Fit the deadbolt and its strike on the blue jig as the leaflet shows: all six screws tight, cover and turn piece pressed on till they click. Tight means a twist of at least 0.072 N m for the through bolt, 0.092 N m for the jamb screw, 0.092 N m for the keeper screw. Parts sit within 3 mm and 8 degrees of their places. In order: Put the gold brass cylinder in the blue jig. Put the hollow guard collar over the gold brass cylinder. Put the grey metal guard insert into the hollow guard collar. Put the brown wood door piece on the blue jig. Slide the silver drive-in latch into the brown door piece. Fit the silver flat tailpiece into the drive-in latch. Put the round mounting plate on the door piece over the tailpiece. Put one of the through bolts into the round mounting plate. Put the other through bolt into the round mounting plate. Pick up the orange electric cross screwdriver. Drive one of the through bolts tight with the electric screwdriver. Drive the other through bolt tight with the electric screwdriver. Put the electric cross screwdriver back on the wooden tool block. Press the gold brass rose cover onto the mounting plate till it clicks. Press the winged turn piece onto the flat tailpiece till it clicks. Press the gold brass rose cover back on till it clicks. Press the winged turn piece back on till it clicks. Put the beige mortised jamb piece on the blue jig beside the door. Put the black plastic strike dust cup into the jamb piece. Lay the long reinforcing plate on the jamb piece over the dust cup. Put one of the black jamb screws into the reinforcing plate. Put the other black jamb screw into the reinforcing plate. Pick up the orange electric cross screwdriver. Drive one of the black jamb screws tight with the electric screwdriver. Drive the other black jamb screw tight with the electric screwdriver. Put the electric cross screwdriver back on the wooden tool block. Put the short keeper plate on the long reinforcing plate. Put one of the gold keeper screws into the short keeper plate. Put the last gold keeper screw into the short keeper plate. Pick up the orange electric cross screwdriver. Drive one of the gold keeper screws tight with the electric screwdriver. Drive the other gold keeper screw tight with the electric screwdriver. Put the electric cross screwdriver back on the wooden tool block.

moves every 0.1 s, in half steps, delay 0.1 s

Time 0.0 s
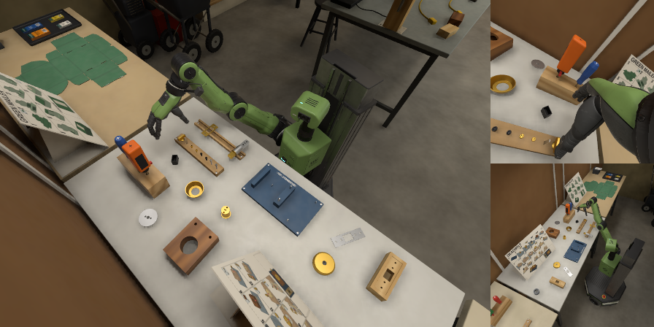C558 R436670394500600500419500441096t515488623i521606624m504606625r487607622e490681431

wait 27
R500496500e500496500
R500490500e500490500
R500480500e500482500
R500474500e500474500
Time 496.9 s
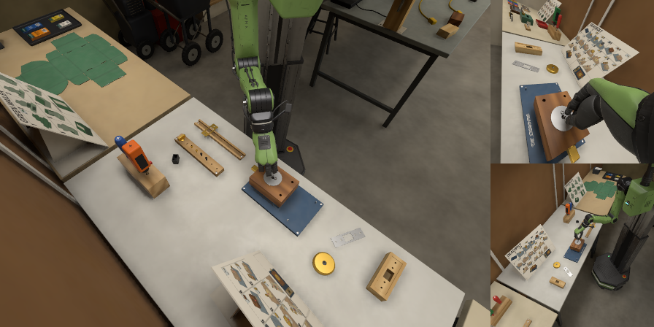C558 R522673354513599498502498400000t515540625i524555626m506553625r490541561e503647448

hold
hold
hold
R500500500
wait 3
R500502500
R500504500
R500504500
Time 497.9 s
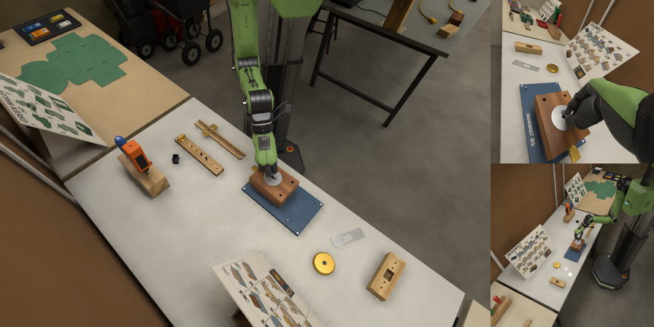C558 R522674354513599498502498400000t515540625i524555626m506553625r490541561e503647448

R501504497
R499504498
hold
R500502500
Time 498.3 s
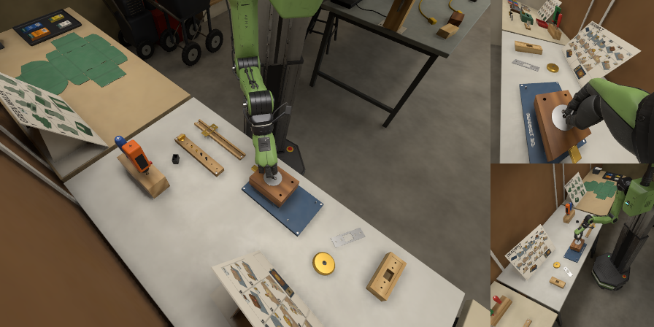C558 R522675354513599498502498400000t515540625i524555626m506553625r490541561e503647448

R502504499
R502504499
R500504500
R500506500
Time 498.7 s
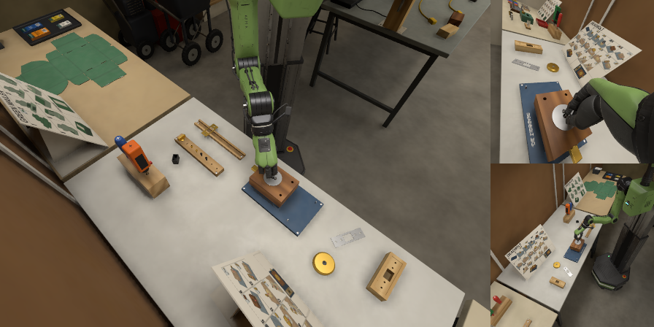C558 R523676354514599498502498400000t515540625i524555626m506553625r490541561e503647449

R500506500
hold
hold
hold
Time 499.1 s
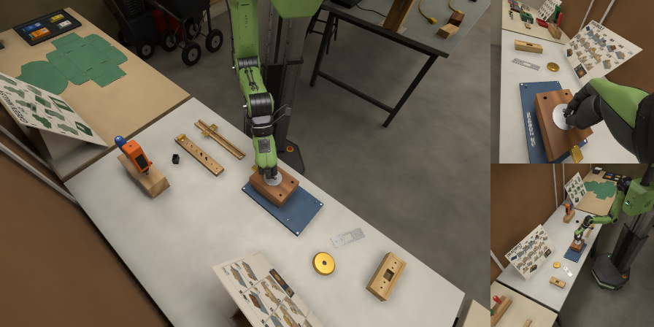C558 R523677354514599498502498400000t515540625i524555626m506553625r490541561e503647449

hold
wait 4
Rt500502499i500498499m500499500
Rt500501500i500499500m500499500
Rt500499500i500502500m500501500
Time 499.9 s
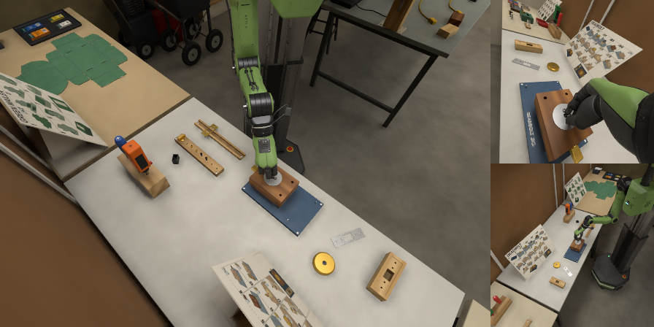C558 R523677354514599498502498400000t515540624i524555626m506553625r490541561e503647449

Rt500497500i500503500m500503500
Rt500496500i500504500m500505500
Rt500496500i500504500m500505500
Rt500497500m500503500r500500501
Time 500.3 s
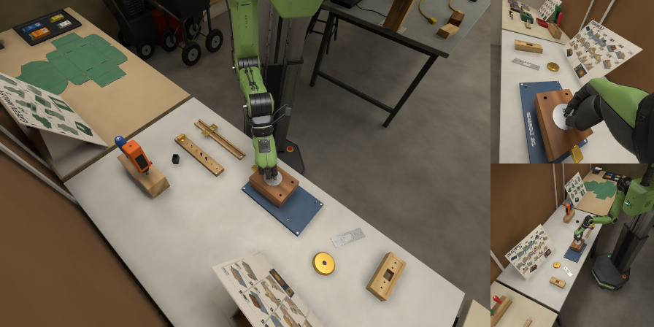C558 R523677354514599498502498400004t515537625i524558626m506556625r490541561e503647449

Ri500501500r500499503
Rr500499504
Ri500499500
Rr500500502
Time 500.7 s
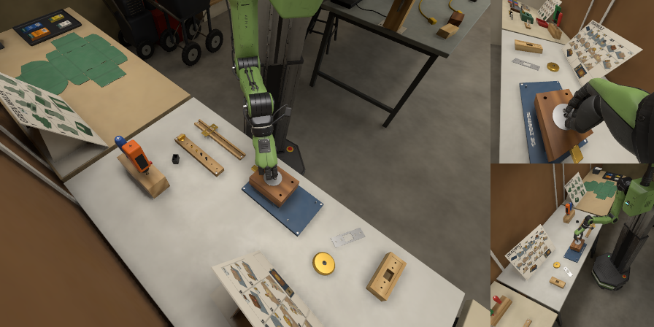C558 R523677354514599498502498400010t514534625i524560626m506558625r490540564e503647449

Rm501501501
hold
Rt500498500i500502500m500503500
R500496500
R500488500
R500474500
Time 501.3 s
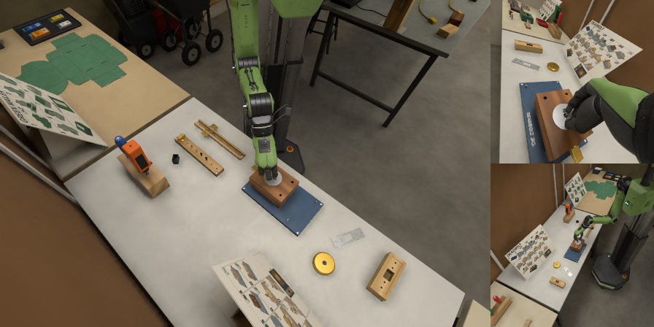C558 R522676354514599498502498400013t514533625i524561626m506561625r490540566e503647448

R502464499
R501462497
R499470498
R500484500
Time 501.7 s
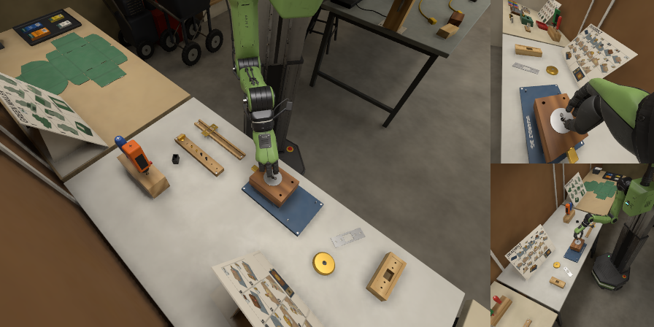C558 R523669353514599498503498400014t514532625i524561626m506562625r490540566e504647446

R500494500
hold
hold
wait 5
R500496500
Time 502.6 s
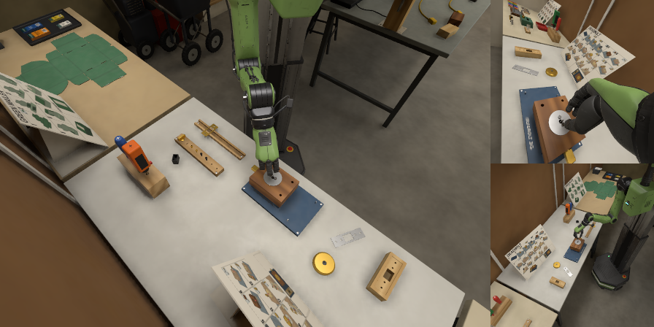C558 R523668353514599498503498400014t514532625i524561626m506562625r490540566e504647446

R500486500e500488500
R500468500e501470502
R500456500e501456502
R501454502e501454502
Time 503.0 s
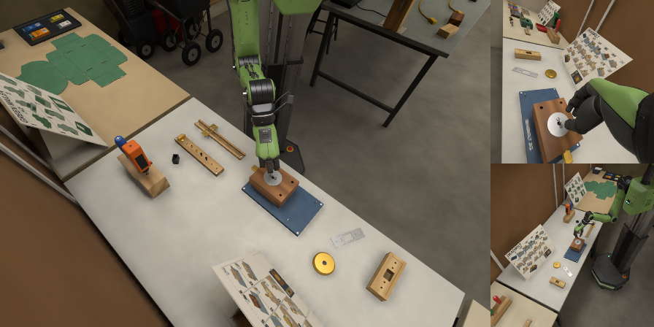C558 R522663353514599498503498400014t514532625i524561626m506562625r490540566e504644446

R500462500e501460502
R500476500
hold
hold
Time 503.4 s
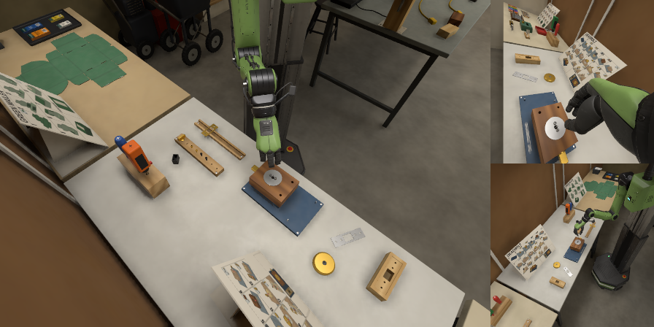C558 R522657354514599498503498400014t514532625i524561626m506562625r490540566e504636446

hold
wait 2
Rt500495501i500507501m500502501r500500501
Rt500482503i500521503m500514503r500498513
Rt500467501i499533501m500524503r498510539
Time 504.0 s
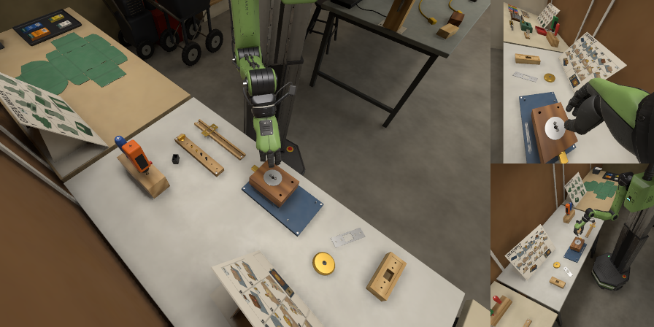C558 R522657353514599498503498400020t514530625i524565627m506563626r490540567e504637445

Rt501463498i498532498m498536500r497547553
Rt501473496i497524496r496564539
Rm498520497r499548515
Rr501525500
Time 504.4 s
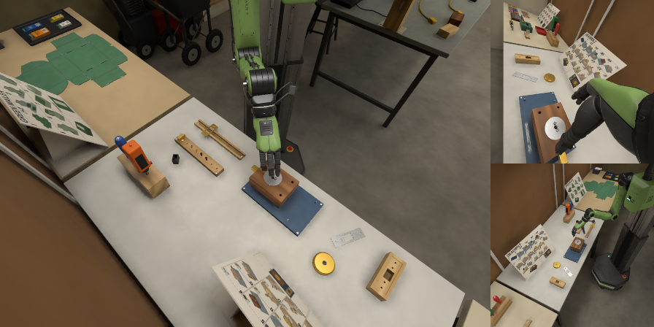C558 R522657353514599498503498400096t515491624i522603625m504600627r486590623e504637445

Rr501511498
Rt500503501i500496501m500497500r500498499
R494498500t500509502i500490501m500488500r500491499
R482494497499502503500t500508501r500495500
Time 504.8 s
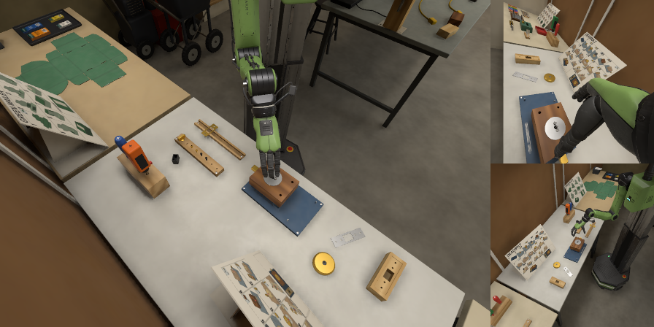C558 R522656353514599498502498400093t515492624i521599626m504601626r487599622e504637445

R465490494500506506500i500499499m500496499r500496500
R450486493501508508500t499503500i500500499m500498500
R436484491502510512500t500503501i500499500
R426482490502510514500t500513502i500492501m500495500
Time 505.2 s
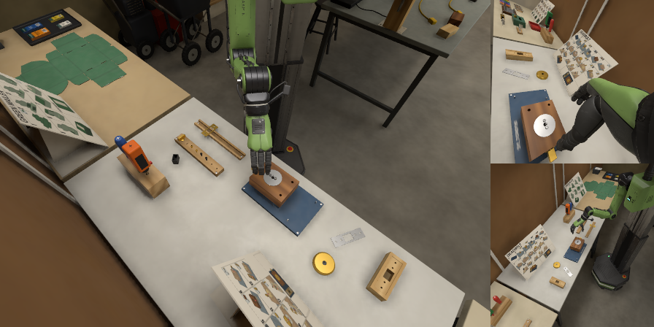C558 R512654352508600498497498400081t515498625i521595626m504595625r487595622e496636443

R417482491503512516500t500503500i500498500m500499500
R412482492503516516500t500510500i500495500m500497499
R408482494505518517500t500494498i500504499m500502500
R405482492505518517500t500494499
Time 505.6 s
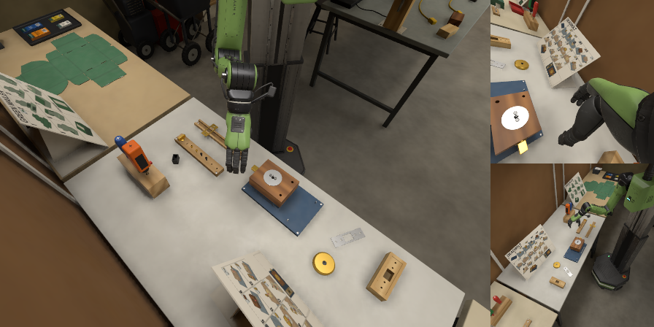C558 R494650350496600500487500401069t515506625i521590626m504592625r487595622e482634438

R405484490505520517500
R405488490505522515500i500501500
R404490488507522515500
R402490489507524515500
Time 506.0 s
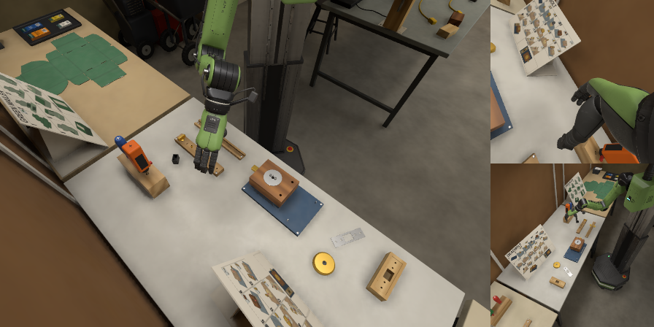C558 R474648348486599506472502404080t515499625i521594625m504594625r487595622e469629434

R402490489506524513500
R403492491504526511500
R403494491504526511500
R404496495503528510500
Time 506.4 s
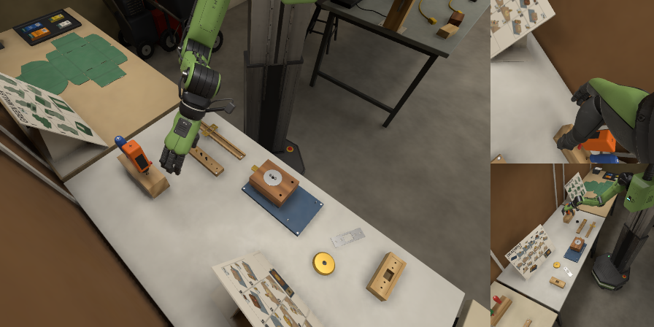C558 R454646346479597513454502411080t515499625i521594625m504594625r487595622e458622430

R408498495502526508500
R415500497502526508500
R425502501502522506500
R436502503501520504500
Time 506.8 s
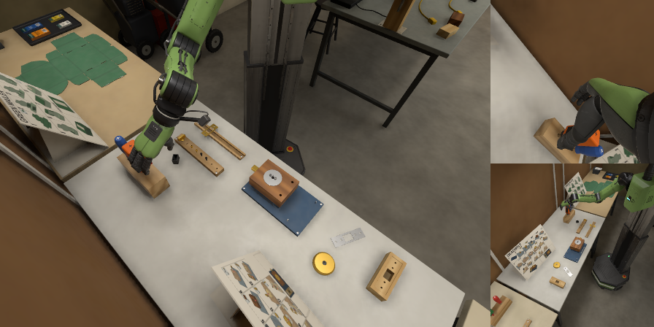C558 R437646345477596519438501421080t515499625i521594625m504594625r487595622e451617427

R455502504501514502500
R470500503501510502500
hold
R494498502
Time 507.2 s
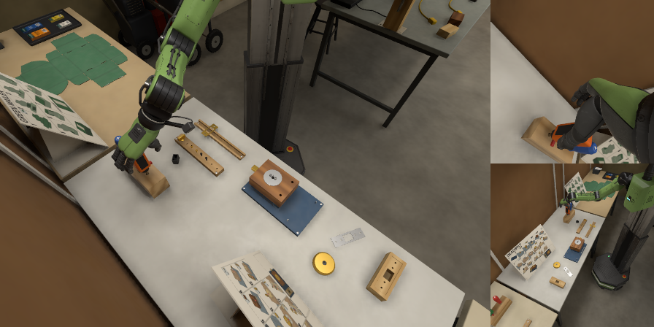C558 R430647346477595521432500426080t515499625i521594625m504594625r487595622e449615426

hold
R500500500
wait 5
R497506505t500503500i500497500m500497500r500497500
R492512509501500502500t500504500i500495500m500495500r500495500
R485520513t500504500i500495500m500495500r500495500
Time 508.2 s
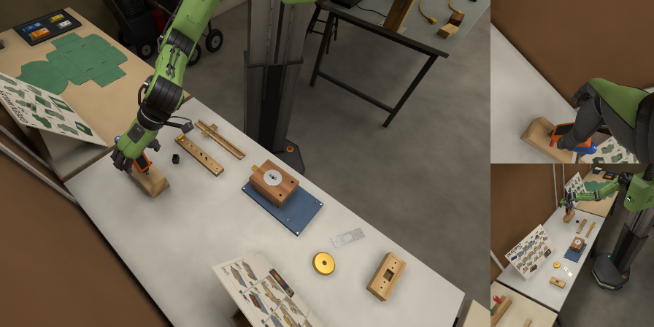C558 R429648346477595521432500426077t515501625i521592625m504593625r487593622e449615427

R480526517503500503500t500504500i500495500m500495500r500495500
R478526517503500503500t500504500i500496500m500496500r500495500
R479524519503500503500t500504500i500497500m500497500
R479522519503500503500t500502500i500498500m500499500
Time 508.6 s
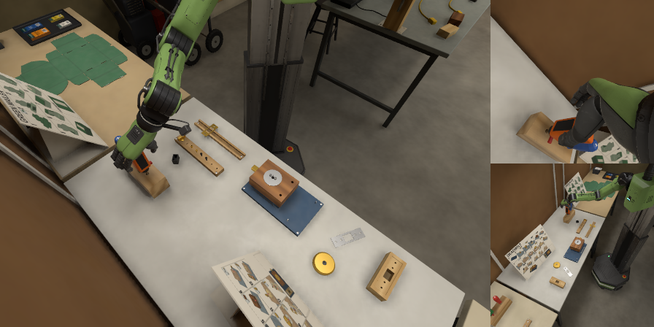C558 R425653350475594523432500426066t515506625i521586625m504586625r487587622e447615431

R479522519505500503500t500512500i500493500m500496500
R482516516503500503500t500503500i500498500m500499500
R485510513t500499500i500501500
R492504507501500502500
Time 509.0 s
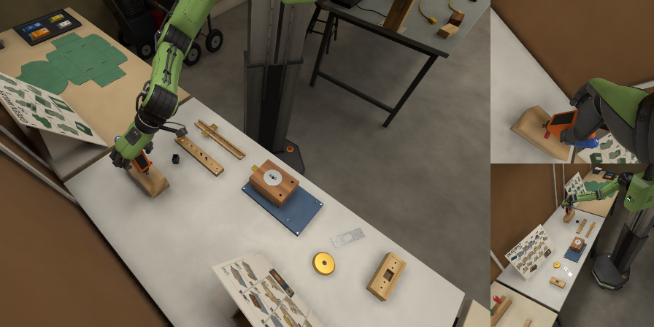C558 R421656353473593525432500426054t515513625i521582625m504584625r487586622e445615433

Ri500502500m500501500
hold
hold
hold
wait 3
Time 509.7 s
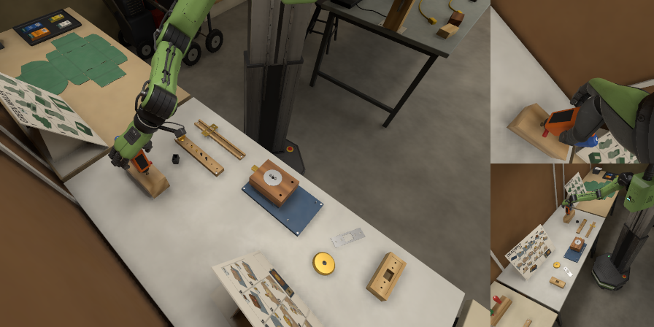C558 R420657354472593526432500426061t515509625i521585625m504585625r487586622e445615434

hold
Rt500504500i500495500m500495500r500495500
hold
Rt500504500i500495500m500495500r500495500
Rt500504500i500495500m500495500r500495500
Ri500495500m500495500r500495500
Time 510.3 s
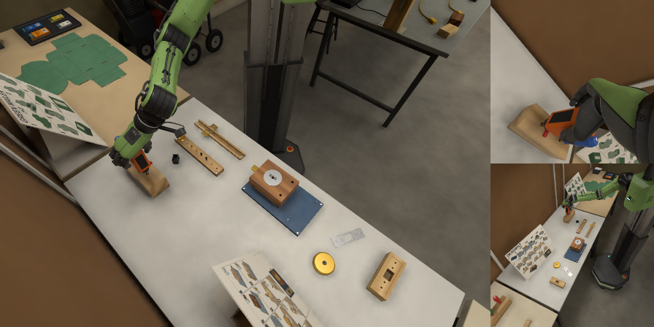C558 R420657354472593526432500426052t515512625i521579625m504580625r487580622e445615434

Rt500504500i500495500m500495500r500495500
Rt500504500i500495500m500495500r500495500
Rt500504500i500495500m500495500r500495500
Rt500505500i500495500m500495500r500495500
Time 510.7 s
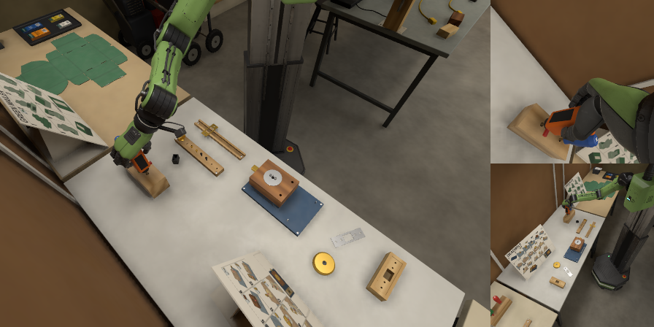C558 R420657354472593526432500426041t515517625i521573625m504573625r487574622e445615434

Rt500500499i500499500m500495500r500495500
Rt500513498i500494499m500497499r500495500
Rt502527493i500487496m500495497r500497499
Rt503540487i499480494m500491496r500495499
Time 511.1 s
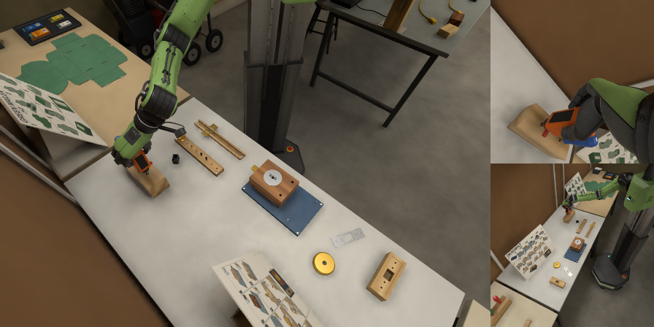C558 R420657354472593525432500426038t516518624i521570625m504570626r487570622e445615434

Rt503538488
Rt502537488i499479494m501489497
Rr501494498
hold
hold
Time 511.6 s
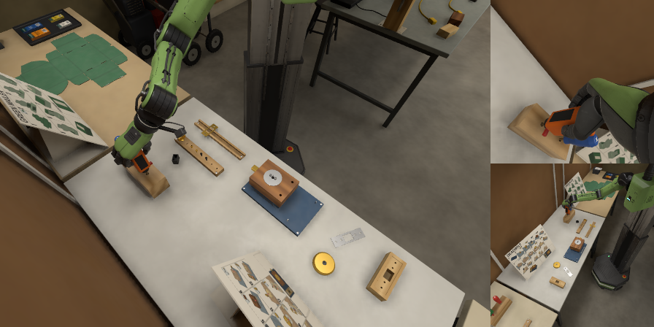C558 R420657354472593526432500427036t516520624i520570625m504570625r487569621e445615434

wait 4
R499496503
R499490503500502500500
R498480501500506500500
R500472500500508500500
R502468499500508500500
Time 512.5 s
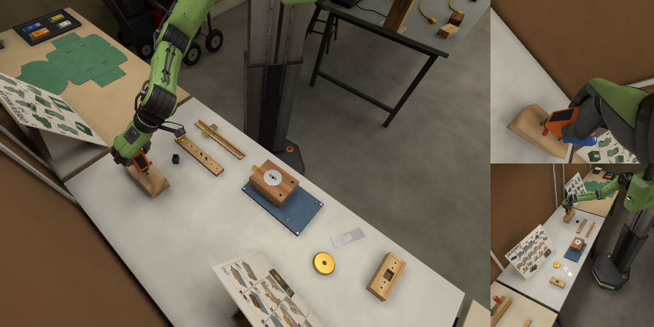C558 R420655354473593527430500429036t516519624i520570625m504570625r487569621e445614432

R501466502500510500500t500537487
R500464500500510500500
R498468501500508500500
R498470501500508500500
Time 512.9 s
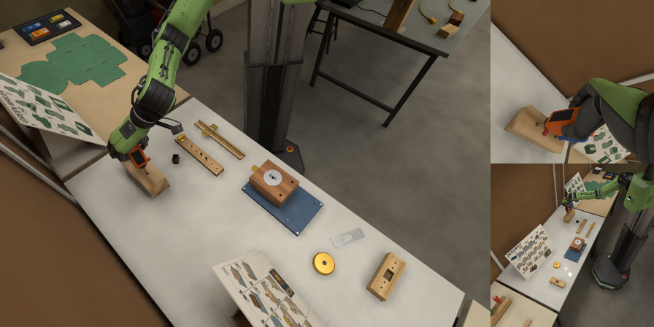C558 R420649354475593528426500433036t516520624i520570625m504570625r487569621e444613430

R498468501500508500500
R500468500500508500500
R500468500500508500500
R499468498500508500500
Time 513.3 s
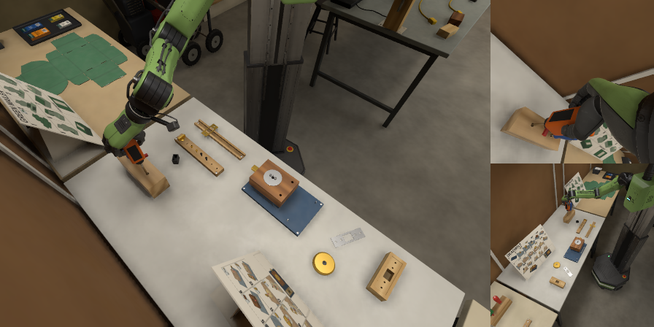C558 R420644354476592530422500437036t516520624i520571625m504570625r487569621e444611428

R498470501500506500500
R500480500500504500500
hold
hold
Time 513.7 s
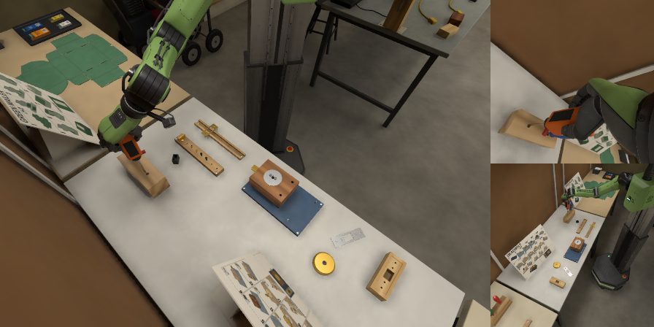C558 R420638353478593530419500441036t516520624i520571625m504570625r487569621e443609425

hold
R501498502
Rt499537487
R501496504
hold
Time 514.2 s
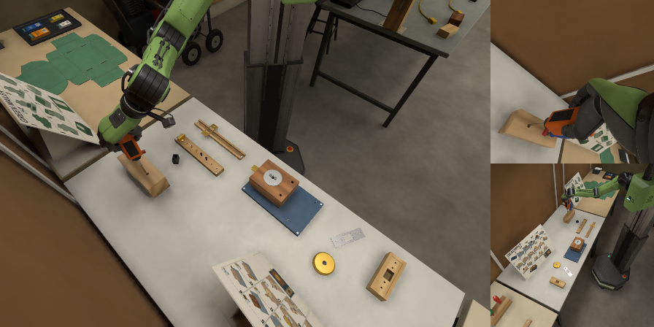C558 R420638353478593531419500441036t516520624i520571625m504570625r487570621e443609425

hold
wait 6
R509494503500496500500
R522490503500494500500
R538486507500488500500
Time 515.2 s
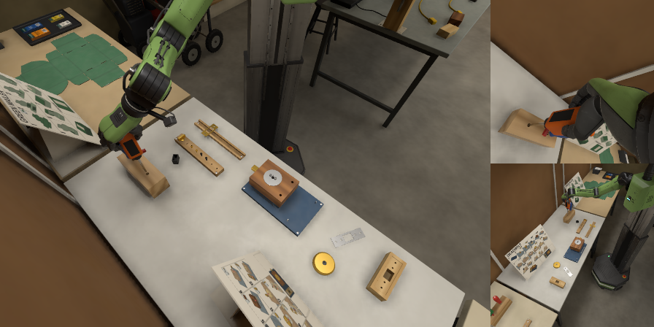C558 R422638354477592530420500439036t515520624i520571625m504570625r487570621e443610426

R549484510500482500500
R558482511500476500500
R562482510502474499500
R561484506502472499500
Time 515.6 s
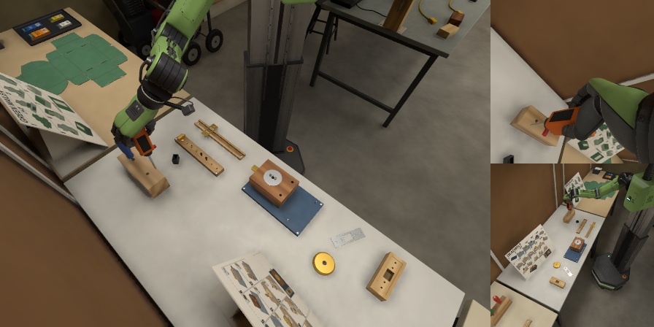C558 R431635356473592527429499429036t515520624i520571625m504570625r487570621e444612428

R558486505502472499500
R558486503499472498500
R556486503499472498500
R554490504500472500500
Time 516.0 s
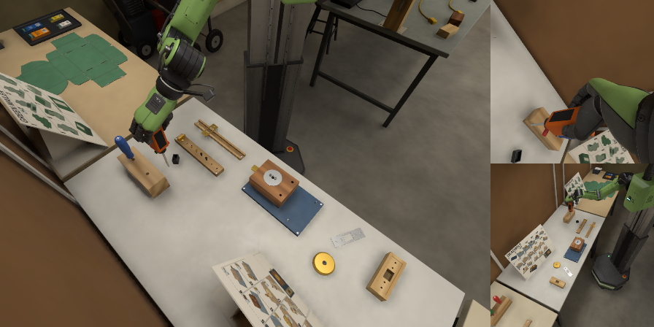C558 R442632356468592521445500417036t515520624i520571625m504570625r487570621e447615430

R554490504500472500500
R553490502502472499500
R552492500502472499500
R554492498500472500500
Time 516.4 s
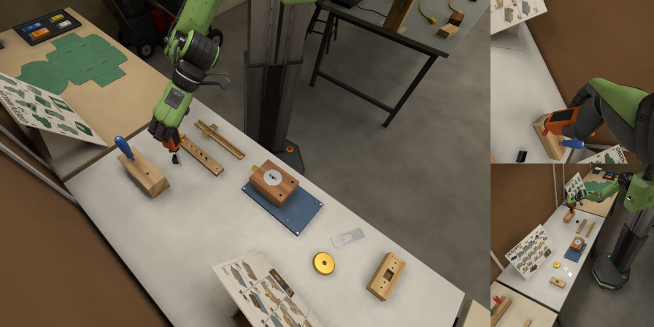C558 R453631357464592514463500407036t515520624i520570625m504570625r487570621e451619432

R554490500499472498500
R556488499499472498500
R556488499500472500500
R556490499500470500500
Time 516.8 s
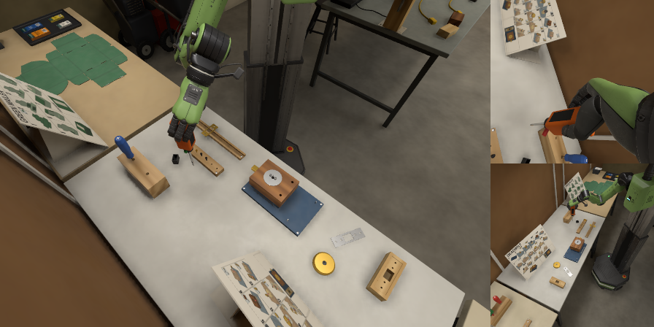C558 R464629356463593507483500401036t515520624i520571625m504570625r487570621e457623432

R558492498500472500500
R558490498502472499500
R558488498500472500500
R560488498500472500500
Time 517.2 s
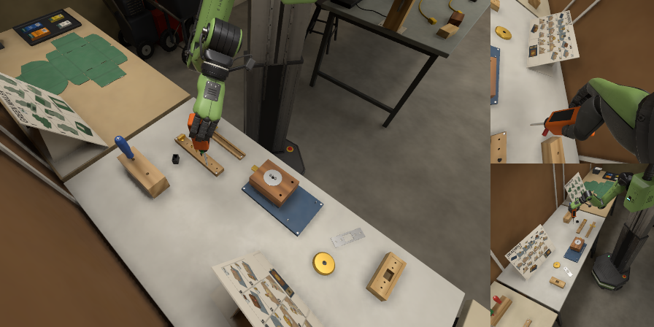C558 R477627356462592498506500400036t515520624i520571625m504570625r487570621e469628431

R560488498500472500500t499536487i501479493m500489496
R560486498500472500500
R560488498500472500500
R562490497500472500500
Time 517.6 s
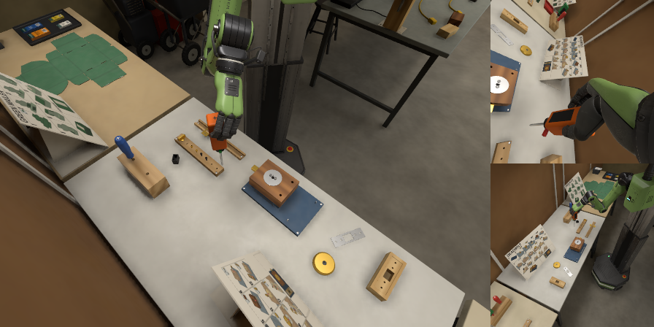C558 R489625355463592490526500404036t514519624i522570625m504570625r488570621e481631429

R562490497500472500500t501537487i499481494r500495499
R561492500500472500500
R561496502500472500500
R562500503500472500500
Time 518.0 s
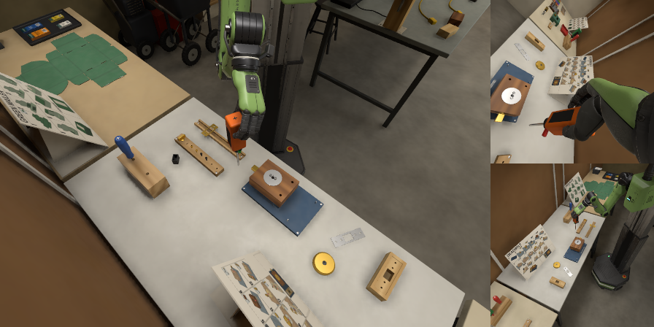C558 R500624354465592484543501410036t514519624i522570625m504570625r487571622e490632428

R562504503500472500500
R563510505500472500500
R563516505500472500500
R559518507499476498500t502537487r501494498
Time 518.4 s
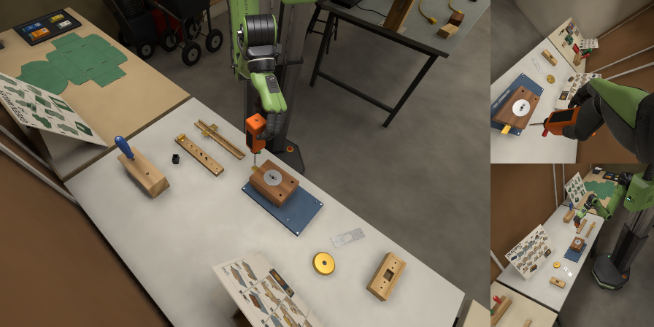C558 R515626355470592477563501422036t514519624i522570625m504570625r487571622e506633431

R552518506499480498500
R540520506500484500500
R528518504500488500500
R516516503
